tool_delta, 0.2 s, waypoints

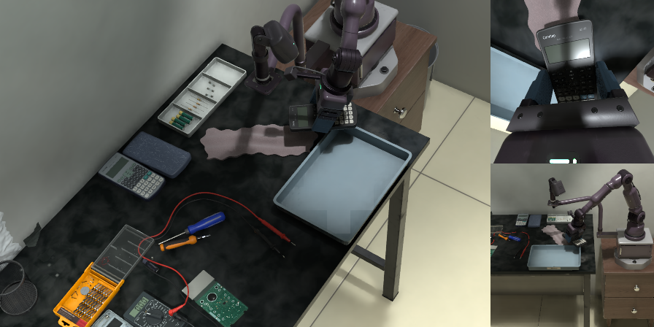R 28 1453 1225, -34 94 0, -1 0 100, 73. Camera 1522, -8 80 60, 100 10 0

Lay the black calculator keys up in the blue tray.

R481455493511500473487
